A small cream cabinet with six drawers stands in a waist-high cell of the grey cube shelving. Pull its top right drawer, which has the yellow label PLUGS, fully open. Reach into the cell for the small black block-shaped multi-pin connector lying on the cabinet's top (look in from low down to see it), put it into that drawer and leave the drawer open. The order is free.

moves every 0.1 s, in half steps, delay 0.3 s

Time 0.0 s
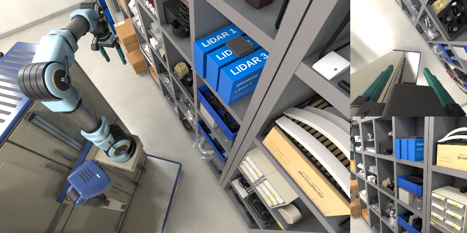C560 R410666423500600500596500471080e402593334

hold
R509502494500502502500
R523504490503506504500
R542508483505512505500
R559514476509516507500
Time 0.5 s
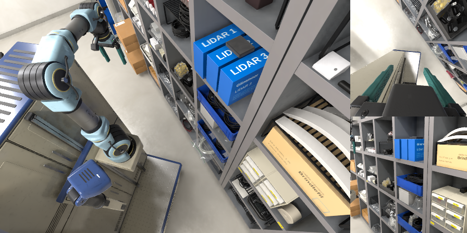C560 R410666423500600500596500471080e402593334

R576520467512522510500
R589524461514524512500
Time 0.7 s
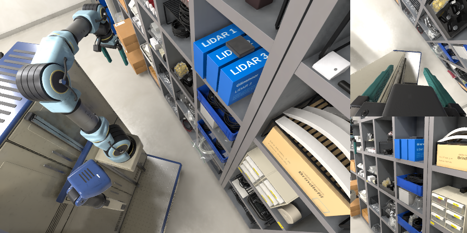C560 R413667422498600501595502468080e402593333

R596526458514526512500
R595526452516526510500
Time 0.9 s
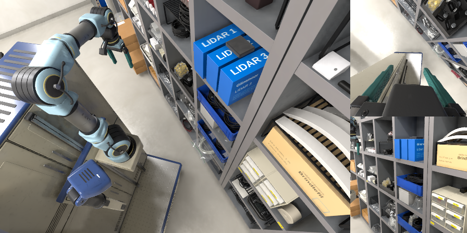C560 R420669419496600505592506462080e399593331

R593526450516526510500
R591524449518526509500
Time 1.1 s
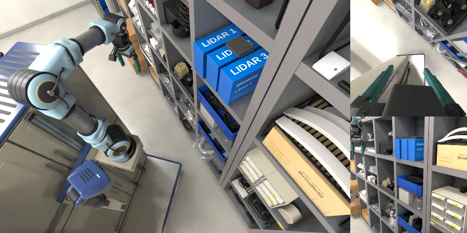C560 R430672415491599511588513454080e397594329

R589524447518526509500
R586524443520528509500
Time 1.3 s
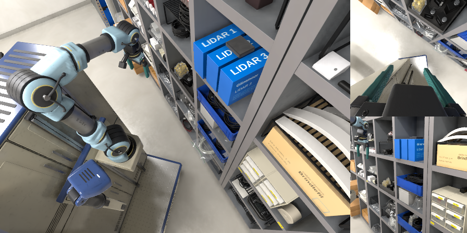C560 R440675410489598518583519447080e396594328

R587526439519528507500
R587526435519528507500
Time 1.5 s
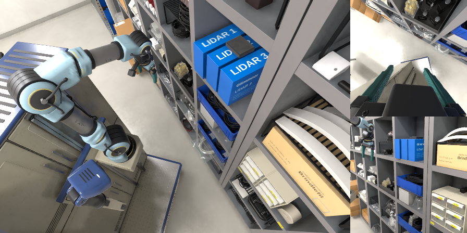C560 R450678404487596526576526441080e396594327

R584524433521528507500
R582524434521528505500
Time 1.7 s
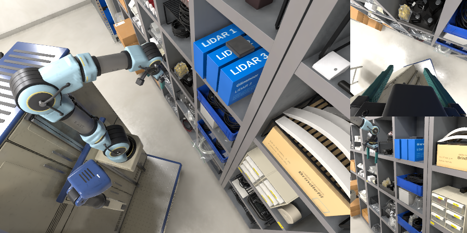C560 R459680398487593534569534435080e397594327

R578522432521528503500
R576524431523528502500
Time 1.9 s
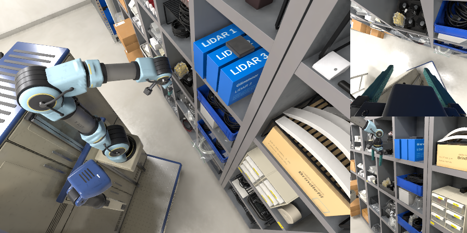C560 R468683391488590543561541432080e400593328

R575524427523530502500
R575524427523530502494
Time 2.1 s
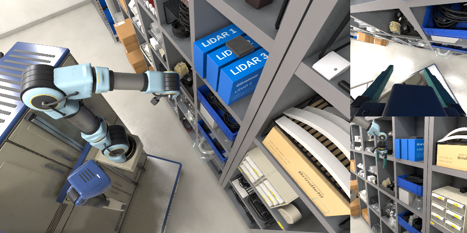C560 R477686384491586551553547429080e403593328

R574526423523530502500
R572528421525530502491
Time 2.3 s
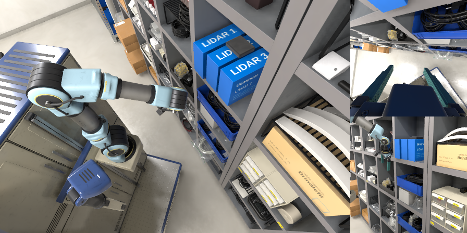C560 R485688376496581559545554429080e408593329

R570530420524530500500
R570530420524528500495
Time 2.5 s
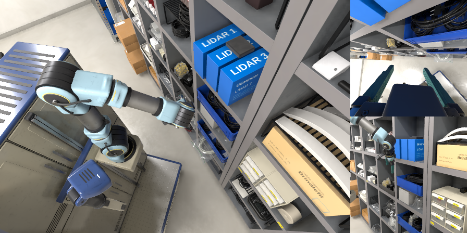C560 R493691369502575566536561429074e415593330

R569530416524530500500e597526476
R569530414524530500495
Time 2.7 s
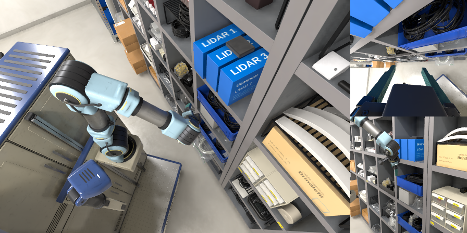C560 R501694360509569572528568432069e424594331

R567528414524530498500
R565528416524530498495
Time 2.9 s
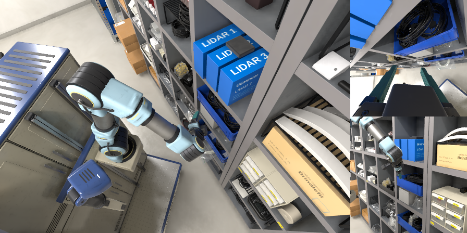C560 R508698351517562577521574436064e435596330

R563528413524530498500
R558528411522530496495
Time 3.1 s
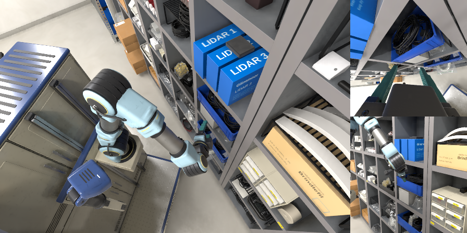C560 R516701342526555580514579441059e445599326

R556528412524530496500
R557528414524532496495
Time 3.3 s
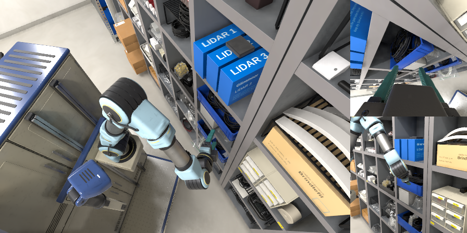C560 R523704333535548581508584447053e455604321

R556530412524532496500
R554528410523530494495
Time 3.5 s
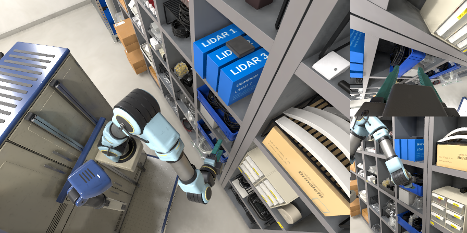C560 R529707323544540580504588453048e463609316

R552530408523530494500
R548530409523532494495
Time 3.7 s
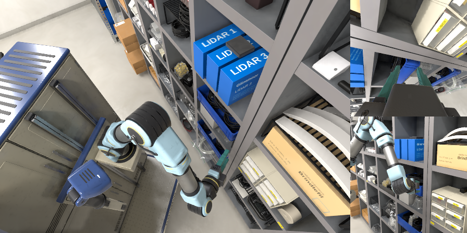C560 R535710314554533578500592461043e469615309

R546530409523532494500
R546532409523532494500
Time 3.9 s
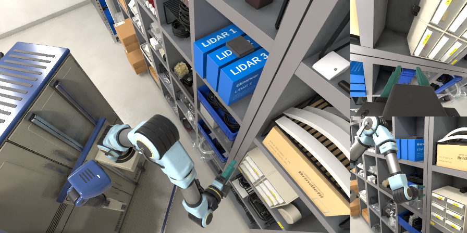C560 R541714304562525574498595470038e474622302

R547530413523530494500
R545530416521530492500
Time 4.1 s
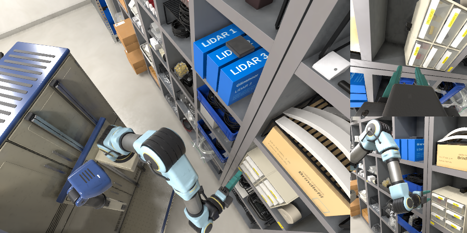C560 R546717294571517568497598478033e478629295

R550524437517526493500e517552471
R560516472513520496500
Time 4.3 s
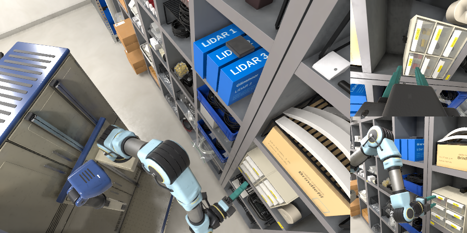C560 R551721284579510561497599487033e480635288

R559508502508510499500
R547504515
